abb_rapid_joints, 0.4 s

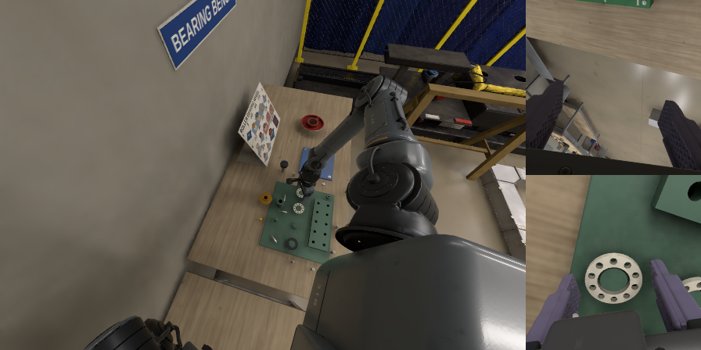R joints 41 86 -111 105 -20 -16 -119, 152 -500 899, 0 0 -100, -59 81 0, 72. L joints 118 19 -122 135 -70 42 11, 200 189 1239, -53 37 -76, -15 -93 -35, 94. Torso joints 648. Base. Head -66 60. Camera 187 -61 1765, 20 -45 -87, -91 -41 0
T_ROB_R: MoveAbsJ [40.7,86.5,-111.5,104.9,-20.0,-16.5,-119.0], vmax, fine, tool0;
T_ROB_R: g_MoveTo 72.3;
T_ROB_L: MoveAbsJ [117.7,18.9,-122.4,134.8,-69.7,42.5,11.2], vmax, fine, tool0;
T_ROB_L: g_MoveTo 94.0;
Set_torso [648.4];
Set_base [0.0,0.0,0.0];
Set_head [-65.9,60.3];

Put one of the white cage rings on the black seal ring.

T_ROB_R: MoveAbsJ [40.6,86.3,-111.5,104.7,-19.7,-16.5,-119.0], vmax, fine, tool0;
T_ROB_R: g_MoveTo 32.3;
Set_base [-0.1,0.0,0.0];
Set_head [-65.8,60.2];
